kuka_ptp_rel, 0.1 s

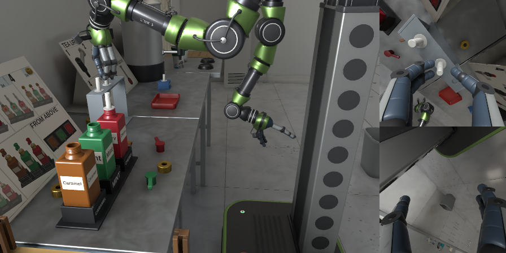R joints -5 -5 32 18 -102 35, 17 -206 604, -65 -15 -75, 69 -52 -50, 126, tips 0 -75 146, 12 74 147, -12 74 147. L joints -6 20 93 24 -81 145, 626 123 973, 0 0 -100, 73 -69 0, 30, tips 0 24 145, 12 -23 146, -12 -23 146. Torso joints 691. Base. Camera 239 1055 1217, 12 -91 -41, -99 -12 -2

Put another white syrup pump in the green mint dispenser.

L: PTP_REL {A1 -0.03, A2 -0.03, A3 -0.07, A4 -0.01, A5 0.10, A6 -0.01}
L: GRIP(30.4)
